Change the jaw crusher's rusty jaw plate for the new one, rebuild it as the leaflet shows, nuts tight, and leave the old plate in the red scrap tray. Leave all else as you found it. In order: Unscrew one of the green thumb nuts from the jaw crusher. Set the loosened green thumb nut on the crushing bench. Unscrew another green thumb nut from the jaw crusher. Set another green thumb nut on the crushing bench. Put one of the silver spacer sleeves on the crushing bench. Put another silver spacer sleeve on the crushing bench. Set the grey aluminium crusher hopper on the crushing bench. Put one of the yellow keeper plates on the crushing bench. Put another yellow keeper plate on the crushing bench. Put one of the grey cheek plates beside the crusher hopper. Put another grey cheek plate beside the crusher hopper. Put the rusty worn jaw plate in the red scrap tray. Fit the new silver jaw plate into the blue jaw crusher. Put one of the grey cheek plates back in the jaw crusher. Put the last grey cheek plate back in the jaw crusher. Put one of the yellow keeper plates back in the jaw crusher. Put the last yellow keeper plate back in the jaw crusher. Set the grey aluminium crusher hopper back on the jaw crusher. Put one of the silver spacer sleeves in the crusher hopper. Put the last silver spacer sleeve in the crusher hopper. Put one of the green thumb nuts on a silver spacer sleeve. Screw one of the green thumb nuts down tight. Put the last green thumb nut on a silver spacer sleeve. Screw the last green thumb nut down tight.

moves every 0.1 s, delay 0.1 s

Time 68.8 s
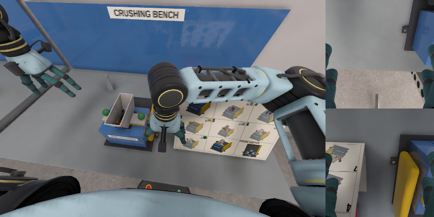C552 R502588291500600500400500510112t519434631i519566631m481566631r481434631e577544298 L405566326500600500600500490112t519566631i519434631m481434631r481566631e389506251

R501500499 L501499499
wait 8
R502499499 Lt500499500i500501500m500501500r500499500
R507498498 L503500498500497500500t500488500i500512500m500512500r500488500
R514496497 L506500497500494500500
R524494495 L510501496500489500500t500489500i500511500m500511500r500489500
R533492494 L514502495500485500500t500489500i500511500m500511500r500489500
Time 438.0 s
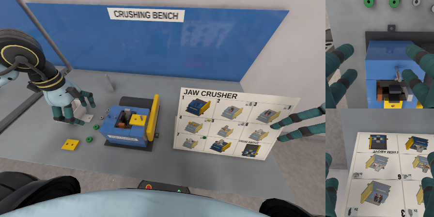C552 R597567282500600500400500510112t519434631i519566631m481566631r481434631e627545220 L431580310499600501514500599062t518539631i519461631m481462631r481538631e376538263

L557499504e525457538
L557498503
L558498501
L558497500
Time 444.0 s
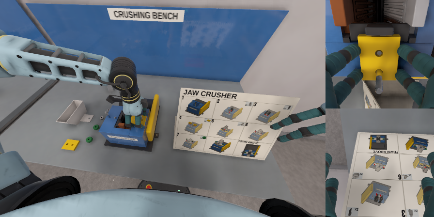C552 R597567282500600500400500510112t519434631i519566631m481566631r481434631e626545219 L475596313500600500514500599043t518528631i519470631m481470631r481529631e405518293

L499491499
L500491499
L500492499
L500492499
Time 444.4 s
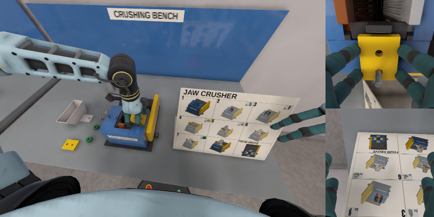C552 R597567282500600500400500510112t519434631i519566631m481566631r481434631e626545219 L475594313500600501514499599043t518528631i519470631m481470631r481529631e405517292

L500492499
L499492499
L499492499
L499492499
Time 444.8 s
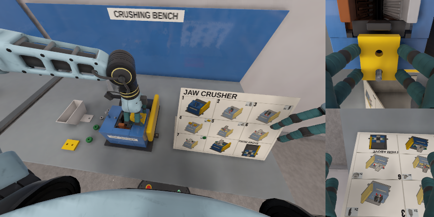C552 R597567282500600500400500510112t519434631i519566631m481566631r481434631e626545219 L475591313500600501514499599043t518528631i519470631m481470631r481529631e405516291

L499492499
L499492499
L499492499
L499491499
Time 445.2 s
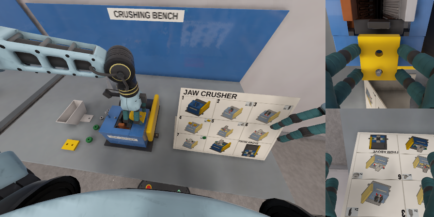C552 R597567282500600500400500510112t519434631i519566631m481566631r481434631e626545219 L475589313500600501514499599043t518528631i519470631m481470631r481529631e404515290

L499491499
L499491499
L499492499
L499492499
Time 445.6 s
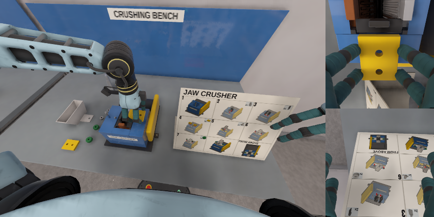C552 R597567282500600500400500510112t519434631i519566631m481566631r481434631e626545219 L475586313500600501514499599043t518528631i519470631m481470631r481529631e404514289

L499492499
L500492499
L500492499
hold
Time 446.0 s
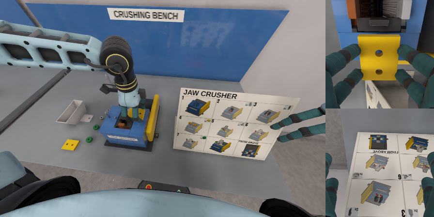C552 R597567282500600500400500510112t519434631i519566631m481566631r481434631e626545219 L475584313500600501514499599043t518528631i519470631m481470631r481529631e404514289

hold
hold
L498498499
L493497499
L485496499e487507494
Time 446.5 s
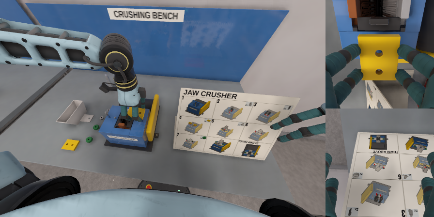C552 R597567282500600500400500510112t519434631i519566631m481566631r481434631e626545219 L475583313500600501514499599043t518528631i519470631m481470631r481529631e403513288

L476493499
L468490498
L461489497
L455490495
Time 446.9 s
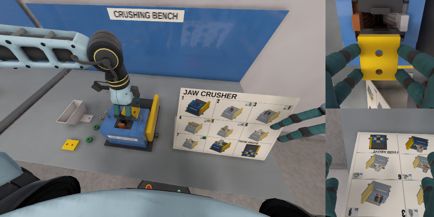C552 R597567282500600500400500510112t519434631i519566631m481566631r481434631e626545219 L467581313501600501514499599043t518528631i519470631m481470631r481529631e395517283

L453492493
L452495492e467530469
L451496493
L450497493
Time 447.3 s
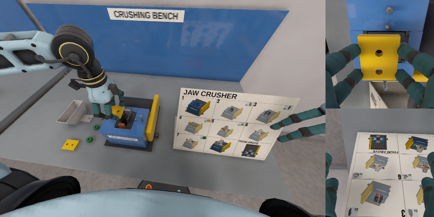C552 R597567282500600500400500510112t519434631i519566631m481566631r481434631e626545219 L452579311501600501514499599043t518528631i519470631m481470631r481529631e383526272

L450499494
L450501494
L450503493
L450502492
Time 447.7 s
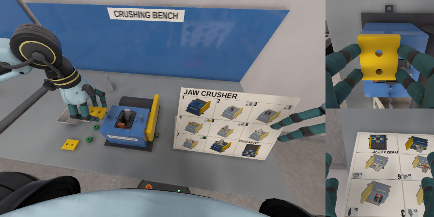C552 R597567282500600500400500510112t519434631i519566631m481566631r481434631e627545220 L435578310501600501514499599043t518528631i519470631m481470631r481529631e376540261

L451501491
L452500492
L452500493e498533476
L452502494e499524475
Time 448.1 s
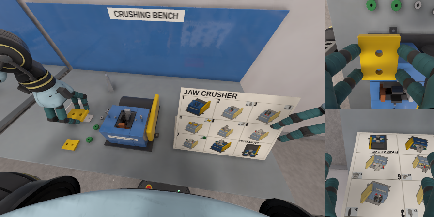C552 R597567282500600500400500510112t519434631i519566631m481566631r481434631e627545220 L419579308501600501514499599043t518528631i519470631m481470631r481529631e374554252

L451504494e500515473
L450507493e501510472
L451511492
L452515491e503512473
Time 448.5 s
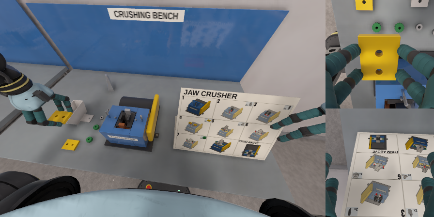C552 R597567282500600500400500510112t519434631i519566631m481566631r481434631e627545219 L403582306502600501514499599042t518528631i519470631m481470631r481529631e374560242

L456520493
L459524494
L462525494
L463526493
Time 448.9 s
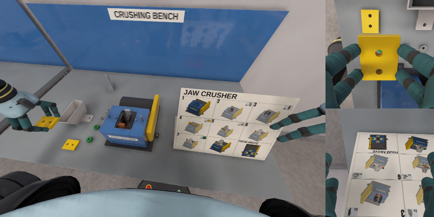C552 R597567282500600500400500510112t519434631i519566631m481566631r481434631e627545220 L388589305501600501514499599042t518528630i519470631m481470631r481529631e375564235

L463527493
L462529494
L463531495
L464534494
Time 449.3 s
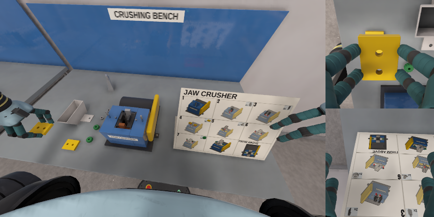C552 R597567282500600500400500510112t519434631i519566631m481566631r481434631e627545220 L376598303501600500514499599042t518528630i519470631m481470631r481529631e377568230

L467536494
L472539494e505510492
L479541496
L487543498
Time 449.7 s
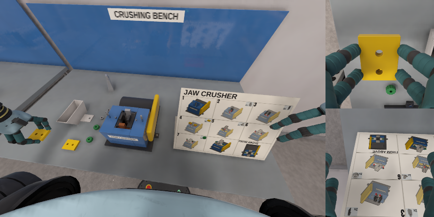C552 R597567282500600500400500510112t519434631i519566631m481566631r481434631e627545220 L365611302501600500514500599042t518528630i519470631m481470631r481529631e378570228

L494542500e505513498
L498538500e506516499
L501530499
L501520500
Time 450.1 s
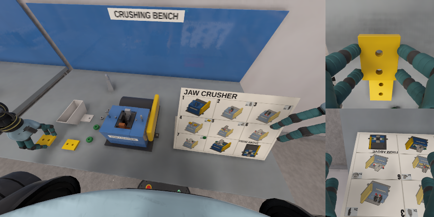C552 R597567282500600500400500510112t519434631i519566631m481566631r481434631e627545220 L363625302501600500514500599042t518528630i519470631m481470631r481529631e380574227

L501511499
hold
hold
hold
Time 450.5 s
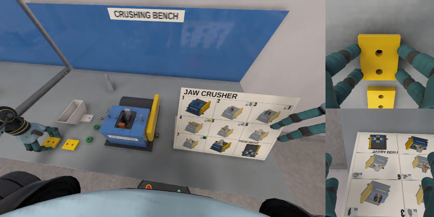C552 R597567282500600500400500510112t519434631i519566631m481566631r481434631e627545220 L363629301500600500514500599042t518528630i519470631m481470631r481529631e380575227

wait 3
L501498500
hold
hold
L501499499
L502501499
L502502498
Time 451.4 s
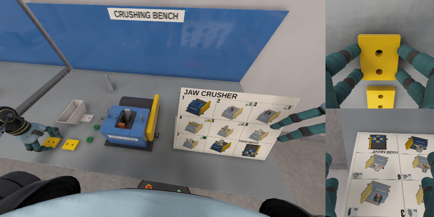C552 R597567282500600500400500510112t519434631i519566631m481566631r481434631e627545220 L363629302500600501514499599042t518528630i519470631m481470631r481529631e380575227

L502503498
L501503499
L500502499
L500502499
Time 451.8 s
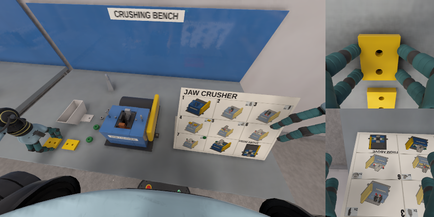C552 R597567282500600500400500510112t519434631i519566631m481566631r481434631e627545220 L364630301500600501514499599042t518528630i519470631m481470631r481529631e380575227

L500502499
L500503499
L501503499
L501503499
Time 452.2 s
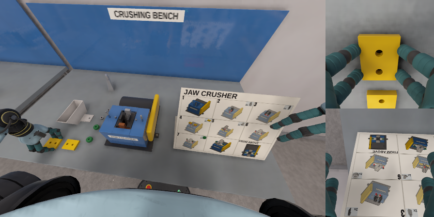C552 R597567282500600500400500510112t519434631i519566631m481566631r481434631e627545220 L363631301500600500514500599042t518528630i519470631m481470631r481529631e380575227

L500499499
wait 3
L501499500
hold
Lt500489497i500520494m500519495r500482495
Lt500495499i500508498m500508498r500493498
Lt500501500i500499500m500499500r500501500
Lt500503500i500497500m500497500r500503500
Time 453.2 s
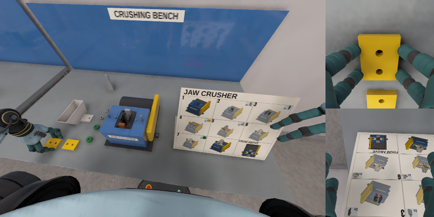C552 R597567282500600500400500510112t519434631i519566631m481566631r481434631e627545220 L364631301500600500514500599044t518529631i519469631m481470631r481530631e380575227

Lt500504500i500495500m500495500r500504500
Lt500507500i500493500m500493500r500507500
Li500495500m500495500
L500500499r500504500
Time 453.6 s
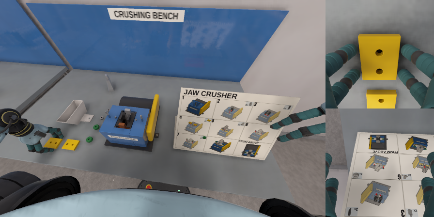C552 R597567282500600500400500510112t519434631i519566631m481566631r481434631e627545220 L364631301500600501514499599057t518536631i519463631m481464631r481536631e380575227

hold
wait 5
L500492499
L500484499
L500478499
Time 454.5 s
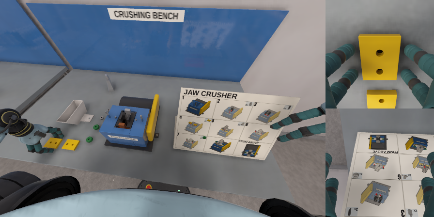C552 R597567282500600500400500510112t519434631i519566631m481566631r481434631e627545220 L364630301500600501514499599059t518537631i519463631m481463631r481537631e380575227

L500478500
L500484500
hold
hold
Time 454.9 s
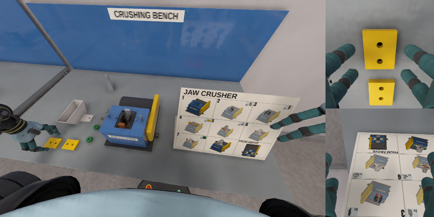C552 R597567282500600500400500510112t519434631i519566631m481566631r481434631e627545220 L363624301500600501514499599059t518537631i519463631m481463631r481537631e380575227

hold
hold
L501492499500502500500t500488500i500512500m500512500r500488500
L502484500500503500500
L502472500500506500500t500488500i500512500m500512500r500488500
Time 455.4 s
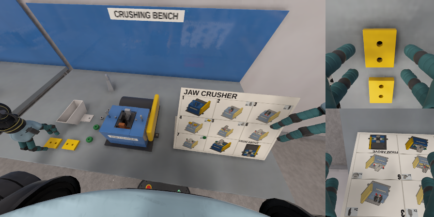C552 R597567282500600500400500510112t519434631i519566631m481566631r481434631e627545220 L364622301500600501515499599049t518532631i519467631m481467631r481532631e380574227

L502463500500507500500t500489500i500512500m500512500r500488500
L507457500500510500500t500489500i500512500m500512500r500489500
L514456501499512500500t500498499i500504499m500504499r500496499
L523460503499515500500t500493498i500511497m500511497r500488497
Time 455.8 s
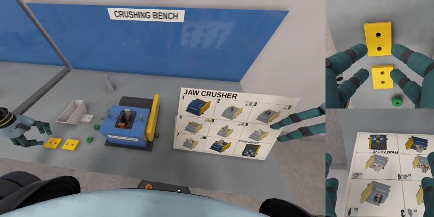C552 R597567282500600500400500510112t519434631i519566631m481566631r481434631e627545220 L365610302500600501524499597021t518518631i519481631m481481631r481519631e379572229

L530465505499518500500t500498500i500503499m500503499r500497499
L536470505500520500500t500493499i500511497m500511497r500490497
L540473505500521500500t500500502i500499502m500499502r500502502
L542476504500521500500t500498499i500504499m500504499r500496499
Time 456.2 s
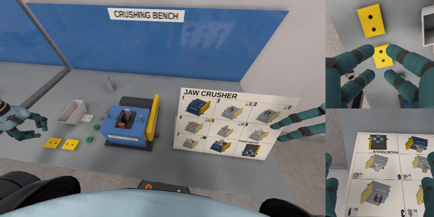C552 R597567282500600500400500510112t519434631i519566631m481566631r481434631e627545220 L375599303499600501543499590009t518513630i519488629m481489629r481512629e377570232

L542478505499520499500t500502501i500496502m500496502r500504502
L543479506499520499500
L544479507499521499500
L545478507500521499500m500498501
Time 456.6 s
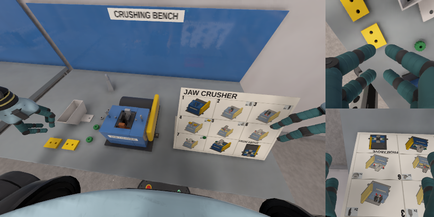C552 R597567282500600500400500510112t519434631i519566631m481566631r481434631e627545220 L389591305499600500563500578013t518515631i519486630m481486630r481514630e375566238

L544478507500521499500
L544479507500521499500
L544481507500521499500
L545483507500521499500
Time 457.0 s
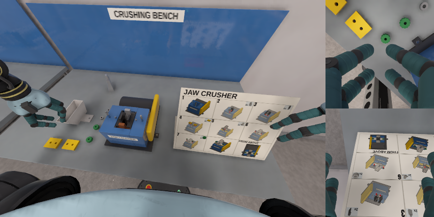C552 R597567282500600500400500510112t519434631i519566631m481566631r481434631e627545220 L403584308499600500580500560014t518515631i519485631m481485631r481515631e374559246

L546486506500520499500
L547489506500520499500
L547492506500520499500
L548496506500521498500
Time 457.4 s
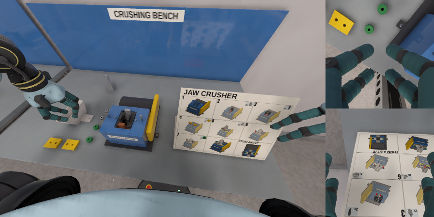C552 R597567282500600500400500510112t519434631i519566631m481566631r481434631e627545220 L418579310499600500592501540014t518515631i519485631m481485631r481515631e374548255

L549499506500521498500
L550500506500521498500e514466533
L551499507500521499500
L550499506500521499500
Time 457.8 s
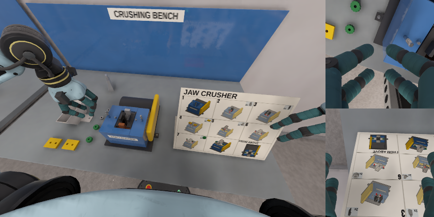C552 R597567282500600500400500510112t519434631i519566631m481566631r481434631e627545220 L435579312499600500599501517014t518515631i519485631m481485631r481515631e378536266

L549500505500520499500
L544504505500519498500
L538510505500517498500
L526520504500512498500
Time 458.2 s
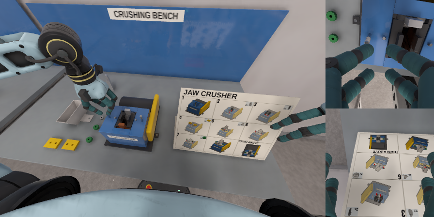C552 R597567282500600500400500510112t519434631i519566631m481566631r481434631e626545219 L450579314499600500600501494014t518515631i519485631m481485631r481515631e386526277

L515528502
L506528500
L502523499
L500514499
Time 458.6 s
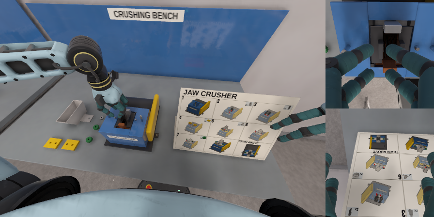C552 R597567282500600500400500510112t519434631i519566631m481566631r481434631e626545219 L456588315500600500599500486014t518515631i519485631m481485631r481515631e388526280

hold
hold
hold
hold
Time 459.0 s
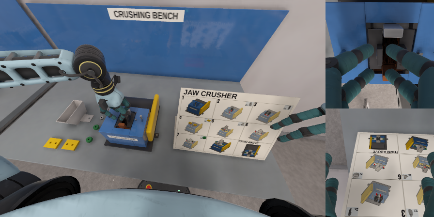C552 R597567282500600500400500510112t519434631i519566631m481566631r481434631e626545219 L456590315500600500599500486014t518515631i519485631m481485631r481515631e388527281

hold
hold
L499500499
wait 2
L499501499
L499502499
L499504499
L499505499
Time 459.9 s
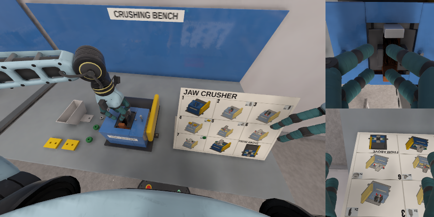C552 R597567282500600500400500510112t519434631i519566631m481566631r481434631e626545219 L456591315500600500599500486014t518515631i519485631m481485631r481515631e388527281

L499505499
L499505499e502496500
L500504499
L500504499e504492500
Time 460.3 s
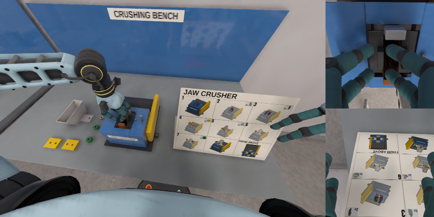C552 R597567282500600500400500510112t519434631i519566631m481566631r481434631e626545219 L455593315500600500599500486014t518515631i519485631m481485631r481515631e388527281

L501504499
L500505498
L499505498
L499505498
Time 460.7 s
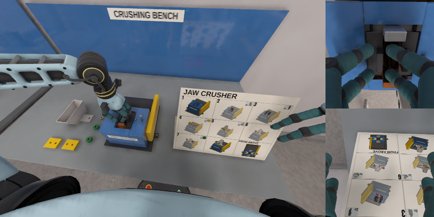C552 R597567282500600500400500510112t519434631i519566631m481566631r481434631e626545219 L456594315500600500599500486014t518515631i519485631m481485631r481515631e389525281

L499505499
L500505499
L500504499
hold
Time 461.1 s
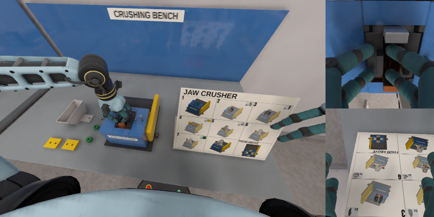C552 R597567282500600500400500510112t519434631i519566631m481566631r481434631e626545219 L456596315500600500599500486014t518515631i519485631m481485631r481515631e389526281

hold
hold
Lt500496500i500504500m500505500r500496500
hold
Lt500496500i500504500m500505500r500496500
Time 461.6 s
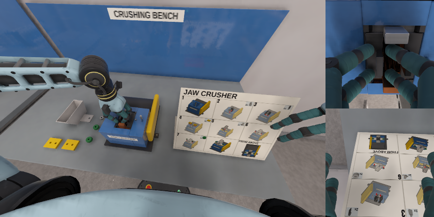C552 R597567282500600500400500510112t519434631i519566631m481566631r481434631e626545219 L456596315501600500599499486009t518512631i519487631m481488631r481513631e389526281

Lt500496500i500504500m500505500r500496500
Lt500496500i500504500m500505500r500496500
Lt500499500i500500501m500505500r500496500
Lt500501500i500499500m500500499r500495500
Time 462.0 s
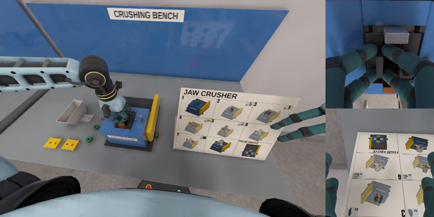C552 R597567282500600500400500510112t519434631i519566631m481566631r481434631e626545219 L456596315500600500599500486005t518510631i519489632m481492632r481509631e389526281

Lm500499499r500495500
Lt500492497i500512495m500511495r500492496
Lt500487494i500519491m500519491r500485491
Lt500486493i500522489m500522489r500482489
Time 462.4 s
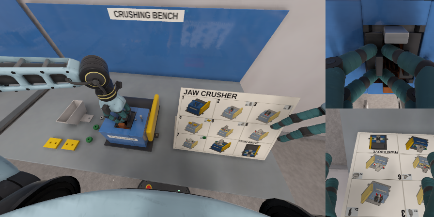C552 R597567282500600500400500510112t519434631i519566631m481566631r481434631e626545220 L456596315500600500599500486002t519509631i519491631m481494630r481506630e389526281

Lr500483490
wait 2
Lt500494498i500510496m500510496r500491496
Lt500501500i500499500m500499500r500499500
Lt500502500i500498500m500498500r500502500
Lt500503500i500497500m500497500r500503500
hold
